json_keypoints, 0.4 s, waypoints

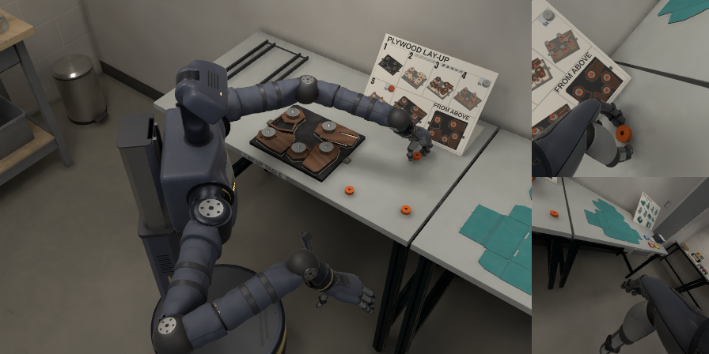R 382 -419 155, 0 0 -100, 100 0 0, 96, tips 15 -12 123, 21 106 124, 4 106 125, -13 107 122, -28 104 102. L 760 207 16, 0 0 -100, -90 -44 0, 41, tips 15 -19 124, 24 -75 125, 6 -75 125, -10 -41 66, -21 -39 59. Base. Camera 182 -1124 1351, 3 69 -72, 100 -8 -4
{"right": {"points": [381.7, -419.1, 275.1, 323.6, -419.1, 155.1, 439.6, -419.1, 155.1], "thumb": [14.9, -12.1, 123.1], "index": [21.1, 105.7, 124.2], "middle": [4.0, 106.3, 125.3], "ring": [-12.5, 106.7, 121.6], "little": [-28.2, 104.4, 102.2]}, "left": {"points": [760.6, 207.8, 136.4, 732.9, 194.0, 16.5, 787.6, 220.9, 16.3], "thumb": [15.3, -19.2, 124.3], "index": [23.6, -75.0, 125.2], "middle": [6.3, -75.1, 125.1], "ring": [-9.9, -40.7, 65.6], "little": [-20.9, -39.1, 59.5]}, "base": [0.0, 0.0, 0.000]}

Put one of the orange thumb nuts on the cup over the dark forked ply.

{"right": {"points": [381.6, -419.1, 275.1, 323.5, -419.1, 155.2, 439.5, -419.1, 155.1], "thumb": [14.9, -12.0, 123.1], "index": [21.1, 105.6, 124.2], "ring": [-12.6, 106.7, 121.6]}, "left": {"points": [760.6, 207.6, 136.6, 737.3, 196.0, 16.7, 783.2, 218.5, 16.6], "thumb": [15.2, -23.5, 124.0], "index": [23.6, -70.0, 125.2], "middle": [6.3, -68.8, 125.1], "ring": [-9.9, -40.7, 65.4], "little": [-20.8, -39.1, 59.0]}, "base": [0.3, 0.0, 0.000]}
